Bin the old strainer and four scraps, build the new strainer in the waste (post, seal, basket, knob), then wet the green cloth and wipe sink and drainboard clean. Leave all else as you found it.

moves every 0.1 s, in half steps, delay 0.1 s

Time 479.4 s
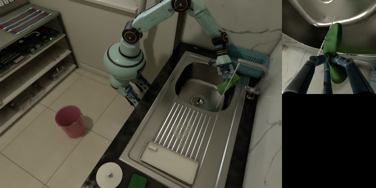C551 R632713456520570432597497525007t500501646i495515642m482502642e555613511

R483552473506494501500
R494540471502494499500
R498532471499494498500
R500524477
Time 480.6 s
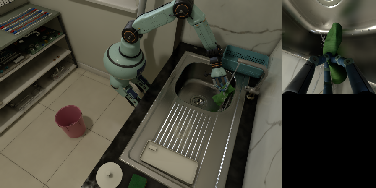C551 R630728447524572435595497531007t500501646i495515642m482502642e558619504

hold
hold
hold
hold
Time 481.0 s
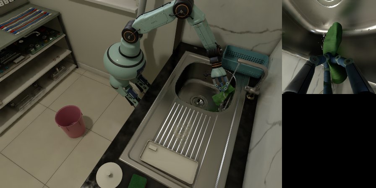C551 R630728447524572435595497531007t500501646i495515642m482502642e558619504

hold
hold
hold
hold
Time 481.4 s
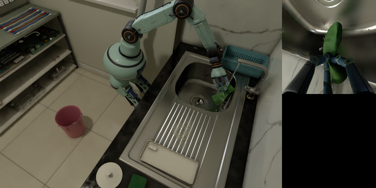C551 R630728447524572435595497531007t500501646i495515642m482502642e558619504

hold
hold
hold
hold
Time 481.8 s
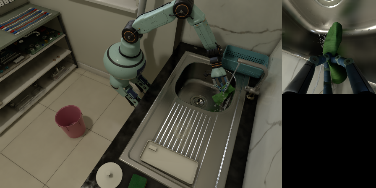C551 R630728447524572435595497531007t500501646i495515642m482502642e558619504

hold
hold
hold
hold
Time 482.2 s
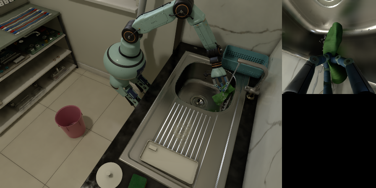C551 R630728447524572435595497531007t500501646i495515642m482502642e558619504

hold
hold
hold
hold
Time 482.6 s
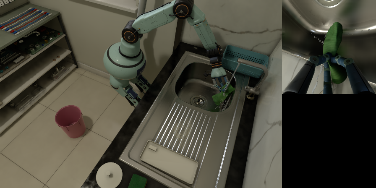C551 R630728447524572435595497531007t500501646i495515642m482502642e558619504

hold
hold
hold
hold
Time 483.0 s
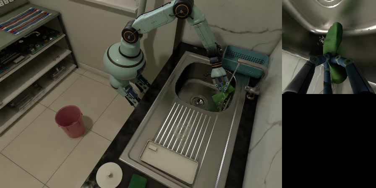C551 R630728447524572435595497531007t500501646i495515642m482502642e558619504

hold
hold
hold
hold
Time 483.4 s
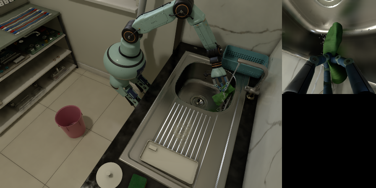C551 R630728447524572435595497531007t500501646i495515642m482502642e558619504

hold
hold
hold
hold
